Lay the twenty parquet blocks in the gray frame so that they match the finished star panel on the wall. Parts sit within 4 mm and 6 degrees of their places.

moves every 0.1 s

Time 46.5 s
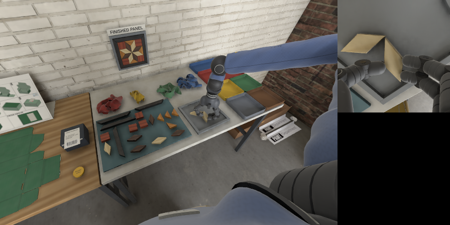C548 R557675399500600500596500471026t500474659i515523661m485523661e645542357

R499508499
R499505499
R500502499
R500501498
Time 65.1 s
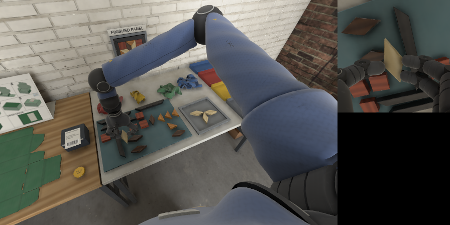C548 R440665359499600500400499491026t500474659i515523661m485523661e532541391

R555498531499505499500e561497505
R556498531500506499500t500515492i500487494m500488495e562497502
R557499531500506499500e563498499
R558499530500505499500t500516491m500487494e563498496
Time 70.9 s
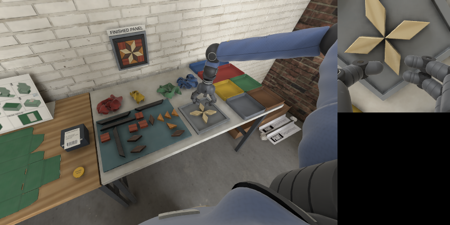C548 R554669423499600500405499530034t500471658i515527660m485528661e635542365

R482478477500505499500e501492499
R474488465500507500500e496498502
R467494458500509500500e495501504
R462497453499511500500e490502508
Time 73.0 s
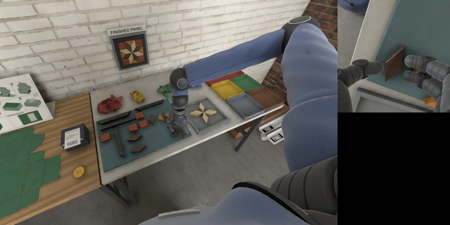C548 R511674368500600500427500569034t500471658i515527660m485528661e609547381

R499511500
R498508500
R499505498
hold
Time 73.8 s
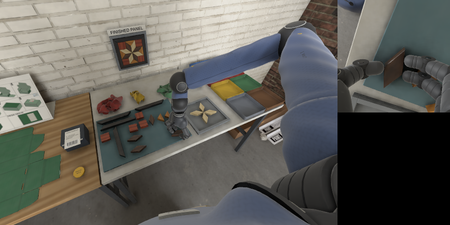C548 R511678368500600500427500568030t500473658i515526660m485526660e608550381

hold
Rt500499500i500500499m500499500
Rt500502499i500498499m500498499
Rt500502498
R500497499t500503499m500497499
R500493498i500498500
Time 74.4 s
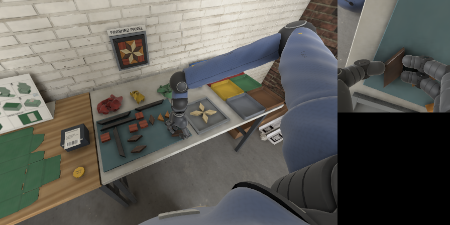C548 R511677368500600500427500568027t500474658i515524660m485524660e608549381

R500489498i500498500
R499485499t500503498i500497499m500497499
R499485499t500504498m500496499e505490498
R499488499t500505498i500496499e505492498
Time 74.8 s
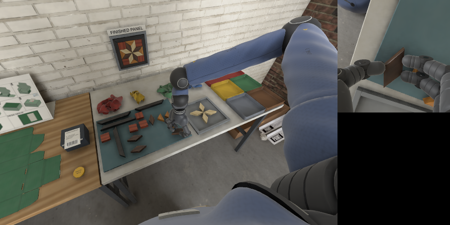C548 R511672368500600500427500568027t500474658i515523660m485523660e609546380

R499492500m500495499e504496499
R500496499t500506497i500495498m500495498e502500499
Rt500507497m500494498e503499499
hold
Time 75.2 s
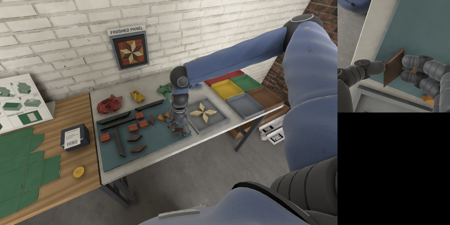C548 R511671368500600500427500568027t500474659i515523660m485523660e609545380

Rt500508497i500494498m500493498
hold
Rt500509496i500493497m500492497
hold
Rt500510495i500492496m500491496
hold
Rt500511494i500491496m500490495
hold
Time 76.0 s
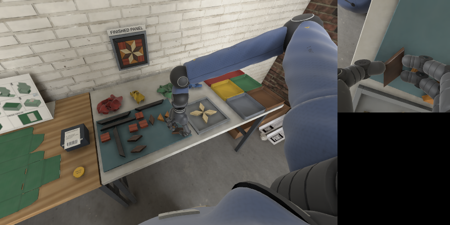C548 R511671368500600500427500568027t500474659i515523660m485523661e609544380

R500499499
R503495502500499500500t500513494i500490496m500489495
R509490507500497500500
R522487518501493500500t500514493i500489495m500488495
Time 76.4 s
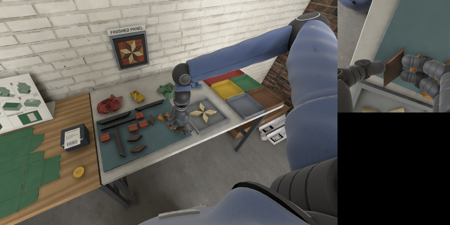C548 R514668370500600500424500565026t500474659i515523660m485523661e612543379

R534487529501488500500e538493479
R542491536500485500500e544493475
R545496539500484500500t500515492i500488495m500487494e539498475
R545500538500485500500e535502476
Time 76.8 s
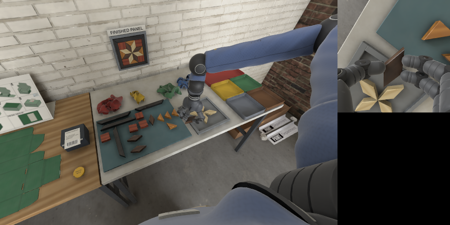C548 R532666387499600500412500547026t500474659i515523661m485523661e629541369

R543503534500486499500t500516491i500487494e531502479
R536506529501488499500e522505484
R528510522501491499500e513505490
R516511512501494499500
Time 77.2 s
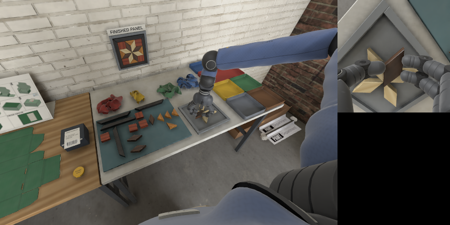C548 R547669399500600499405500532026t500474659i515523661m485523661e638542362

R506508506
R501505501
R500501499501500500500
hold
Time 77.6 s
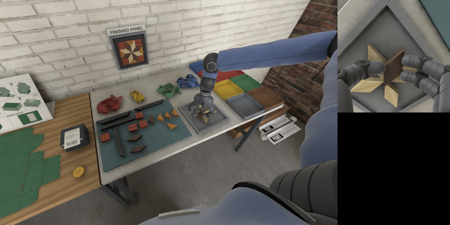C548 R548672400500600500405500530026t500474659i515523661m485523661e639543362

hold
R499499499
hold
R499499499
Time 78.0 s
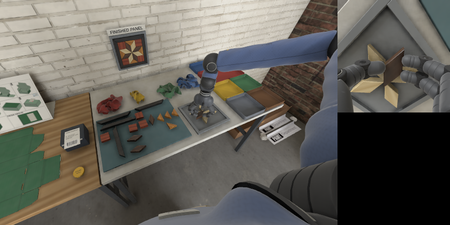C548 R548672400500600500405500530026t500474659i515523661m485523661e639543362

R499503499
R499508499
R499509499
R498507500
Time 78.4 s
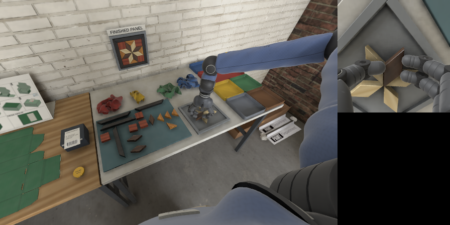C548 R548676400500600500405500530026t500474659i515523661m485523661e638545363

R499503500
R500501500
R501500500
R501499500
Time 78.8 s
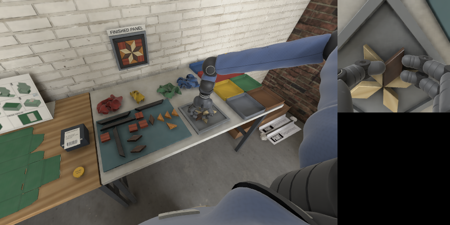C548 R548677401500600500405500530026t500474659i515523661m485523661e638545363

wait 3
R499499499t500509496i500493497m500493497
Rt500499500i500499500m500499500
Rt500498500i500502500m500502500
Rt500497500i500503500m500503500
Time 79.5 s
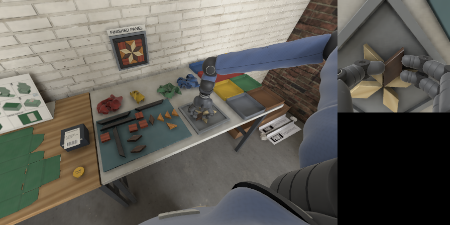C548 R548677401500600500405500530027t500473659i515523661m485523661e638546363

Rt500496500i500505500m500505500
Rt500496500
Rt500496500m500504500
Rm500503500
Rt500499500m500503500
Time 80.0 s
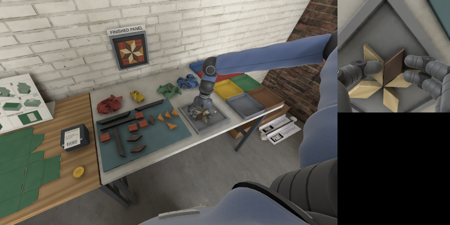C548 R548677401500600500405500530037t500468659i515528661m485529660e638546363

Rm500502501
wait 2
R499489499t500501500
R499479498
R495473496500497500500t500501500m500499500e501489498
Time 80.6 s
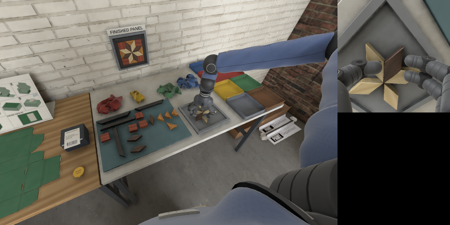C548 R548673401500600500405500530037t500469659i515528661m485529661e639544362

R487473494500493500500t500502500m500499499e494486503
R471480488500485500500m500498499
R455489481499477499500
R443496478500471499500e456495530
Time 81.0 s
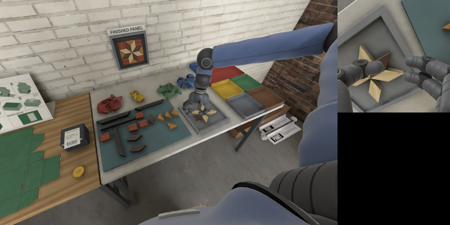C548 R536665396500600500400500509035t500471659i515528661m485528660e631539367

R438499476500468500500e452494530
R437500475500467500500e449497529
R437499475500466500500e443499528
R437498475499466500500e441497526
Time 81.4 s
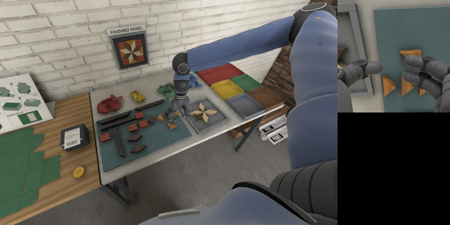C548 R510665386500600501408501460034t500471659i515528661m485528660e607537380

R437498474499467501500e439497522
R437498473500467501500e439498518
R439498474500467501500e440499515
R438499475500467501500e435500512
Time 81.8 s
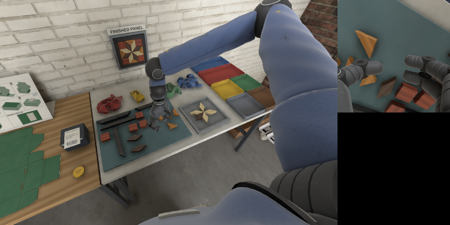C548 R483665374500600500440500420034t500471659i515528661m485528660e579535389

R437500476500467501500e433499509
R442504475500468500500
R445504476500470500500
R455508479500476501500
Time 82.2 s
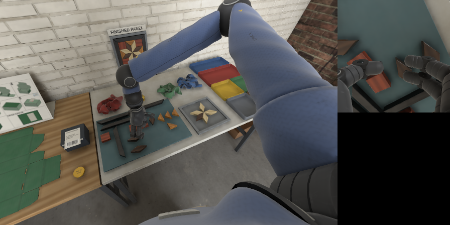C548 R458667364501600500484500401034t500471659i515528661m485528660e550535391

R466511485500482501500e463508499
R480511491500489501500
R490510496500495501500
R497507498
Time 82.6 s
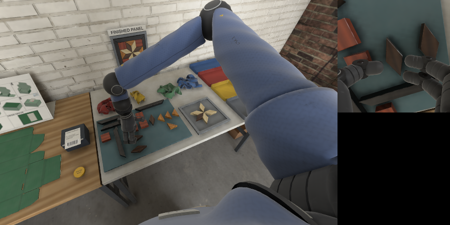C548 R448672360500600500503500400034t500471659i515528661m485528660e538538391

R499503498
hold
hold
hold
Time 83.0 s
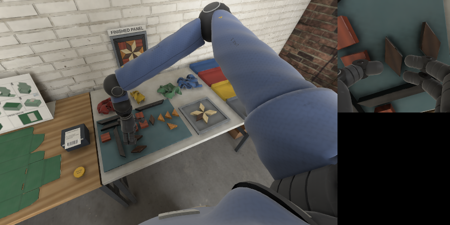C548 R447673360500600500503500400034t500471659i515528661m485528660e538539391

R500504500
R500508500
R500509499
R499507499
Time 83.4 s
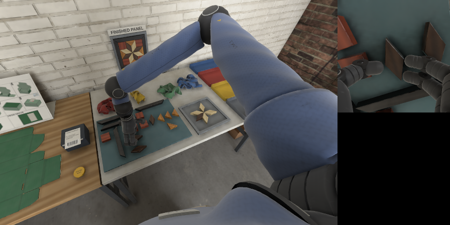C548 R447677360500600500503500400034t500471659i515528661m485528660e538541391

R499505498
hold
hold
hold
Rt500504500i500494500m500495500
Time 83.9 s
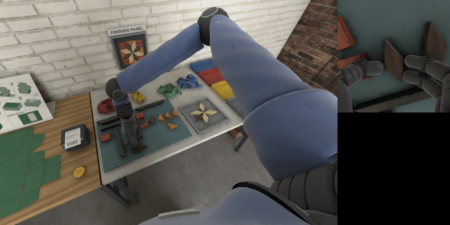C548 R447678360500600500503500400034t500471659i515528661m485528660e538542391

hold
Rt500504500m500495500
Rt500499499i500499499m500495499
R499498499t500502498i500497498m500497499
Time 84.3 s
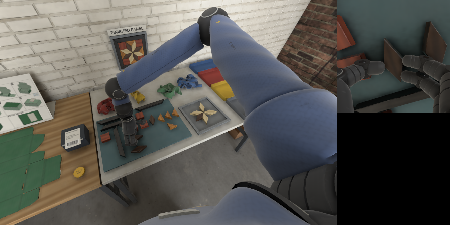C548 R447678360500600500503500400028t500473659i515524661m485523661e538542391

R500495499
R500490499t500504499i500496499
R500485499m500498499
R499484499t500505499i500495499
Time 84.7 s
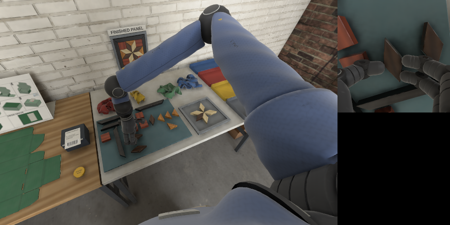C548 R447674360499600500503500400027t500473659i515523660m485522660e539540391

R499487499t500506498m500497499
R499492499i500494498m500496499e499493499
Rt500507497i500493497m500495498e498496499
hold
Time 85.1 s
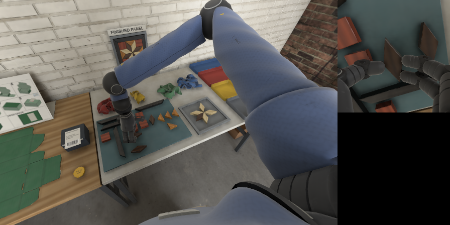C548 R447671360500600500503500400027t500473659i515523661m485522660e538536391

hold
R500498499t500508496i500492497m500494498
hold
R500498499t500510495i500491496m500493497
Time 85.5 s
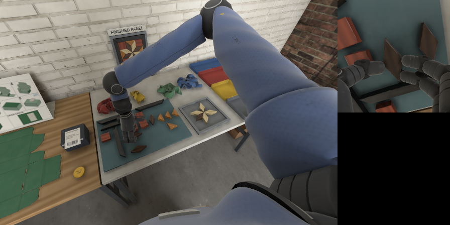C548 R447670360500600500503500400026t500473659i515523661m485522661e539536391

R503495501500501500500
R510491505500503500500
R524488513500508500500t500511494i500490495m500492496
R537488522500513500500
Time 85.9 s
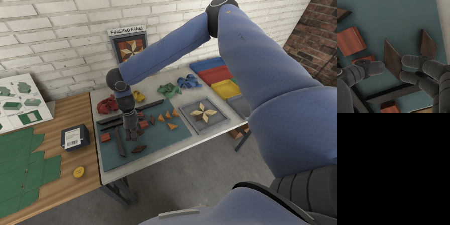C548 R453668363500600500497500400026t500473659i515523661m485522661e546535391

R546490528500515500500e555495499
R550494530500516499500t500513494i500488495m500491496e556495497
R551497531500517499500e558501495
R551498532500518500500e559504492
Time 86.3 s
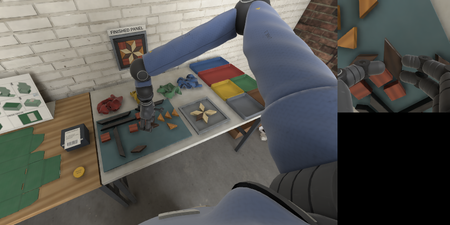C548 R474665376500600500473500404026t500473660i515522661m485522660e570533390

R552499533500518500500t500514493i500487494m500490496e557501489
R553499534500517499500
R553498532501517499500t500515492m500489495
R553497531501517499500e551502484
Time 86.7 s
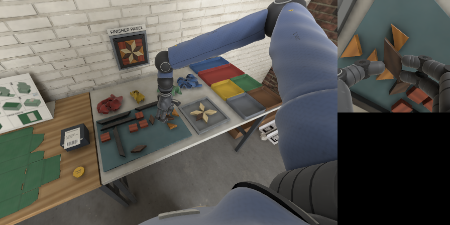C548 R497665391499600500449499414026t500473660i515522661m485522661e594533385

R554497531500517499500t500516491i500486493e547502483
R553497530500517499500e544502482
R552498528501517499500t500517490i500485492m500488494e542503481
R552498529501517499500e539506481
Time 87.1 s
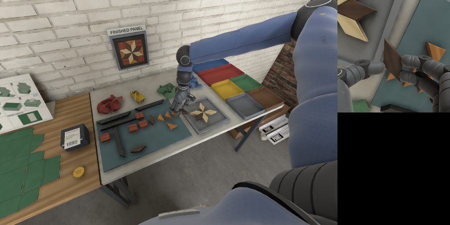C548 R520665405500600500428499430026t500473660i515522661m485522661e614534377

R551499529500517500500e534507482
R548502529500516500500e528505484
R539507524501513499500
R529512518501509499500
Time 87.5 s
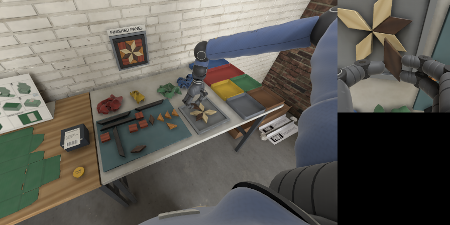C548 R540666418499600499414499449026t500473660i515522661m485522661e627536370

R517512511501505499500
R507509504501503499500
R501505500
R499502499
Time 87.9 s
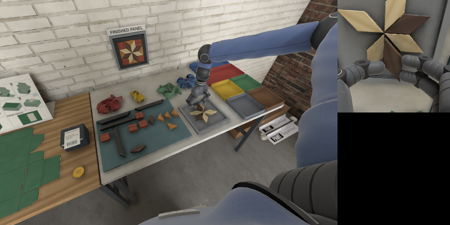C548 R545671421500600500411500454026t500473660i515522661m485522661e628539369

hold
hold
hold
R500504499
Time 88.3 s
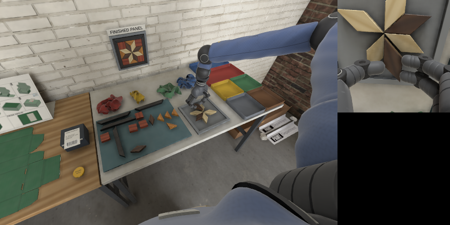C548 R545672421500600500411500454026t500473660i515522661m485522661e628539369

R500509498
R500510498
R500507498
R501504498
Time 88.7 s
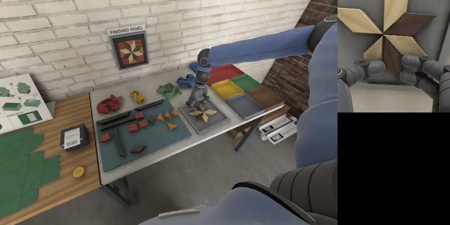C548 R545676421500600500411500454026t500473660i515522661m485522661e628542370

R502502497
R502500497
R502500497
hold
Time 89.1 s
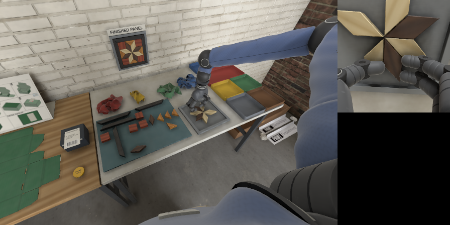C548 R547677421500600500411500454026t500473660i515522661m485522661e629542369

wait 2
Rt500509496i500492497m500494498
Rt500500501i500499500m500499500
Rt500498500i500502500m500502500
Rt500497500i500503500m500503500
Rt500495500i500505500m500505500
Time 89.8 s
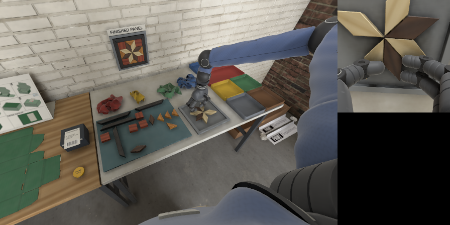C548 R547677420500600500411500454029t500472660i515524661m485524661e629542369

Rt500495500i500505500
Rt500495500i500505500m500503500
hold
Rt500497500
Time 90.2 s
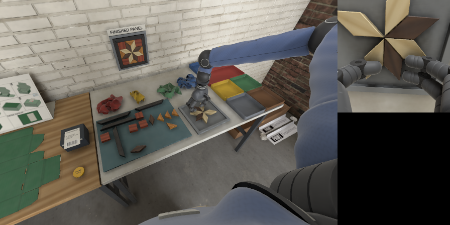C548 R547677420500600500411500454038t500467659i515528660m485527661e629542369

hold
hold
Rt500501501
Ri500501501
hold
Rt500501500i500500501
Rt500501500i500499500
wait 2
R499490499
